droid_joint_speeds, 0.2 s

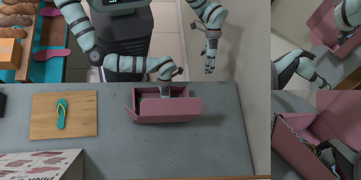R joints 71 1 -64 68 56 -107 118, 517 114 15, 0 0 -100, 99 -16 0, 46, tips 13 11 105, 18 69 105, 4 69 105. L joints 16 40 13 139 81 -118 59, 421 300 160, 20 -3 -98, -97 14 -21, 81, tips 13 11 103, 18 -89 104, 4 -90 105. Torso joints 264. Base. Camera 771 -115 981, -32 10 -94, 20 98 4

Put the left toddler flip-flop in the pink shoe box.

[0.14, 0.07, 0.15, 0.23, 0.29, -0.38, 0.13, 0.46, 0.000, 0.032, 0.000, -0.005, -0.019, -0.002, 0.000, -0.010, -0.002, 0.00, 0.00, 0.00, 0.01, 0.00, -0.01, 0.01, 0.00, 0.000, 0.000, 0.000, 0.000, 0.000, 0.000, 0.000, 0.000, 0.000, 0.000, 0.000, 0.000, 0.00]
